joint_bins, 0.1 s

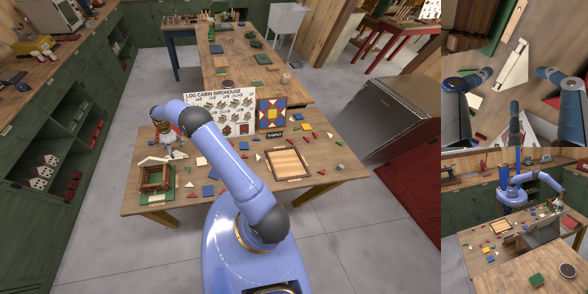R joints -33 57 4 66 0 61 35, 518 344 69, -10 0 -100, 99 2 -10, 82, tips 0 -49 147, 43 24 147, -42 24 146. Torso joints 597. Base. Head -8 55. Camera 12 141 770, 57 -8 -82, -14 -99 0

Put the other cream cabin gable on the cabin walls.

128 132 128 128 128 124 128 148 128 128 128 128 128 128 128 128 128 128 128 128 128 128 128
